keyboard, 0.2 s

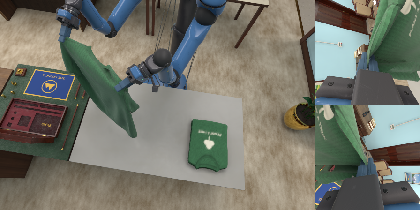R -417 704 617, -29 44 -85, -31 -88 -35, 6. L -134 704 366, -81 44 -40, 30 89 35, 7. Base. Camera 1396, 4 92 38, 100 -4 0

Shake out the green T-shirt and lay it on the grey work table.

R> x6 L> x1 B -11 35 -7.0
